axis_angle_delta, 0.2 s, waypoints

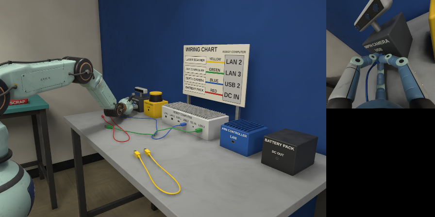R 699 514 47, 78 62 -11, 16 -37 -91, 3, tips 0 -11 147, 2 2 142, -12 7 147. Base. Camera 21 -776 381, 56 79 -24, 82 -58 0

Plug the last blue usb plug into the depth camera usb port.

position: 0.3 0.1 -0.2; rotation: 0.11 0.17 -0.98 0.1; gripper: 0.0; thumb: -0.1 1.3 -0.8; index: -0.4 -0.2 -0.3; middle: 1.5 -1.3 -1.1
base: 0.0 0.0 0.0
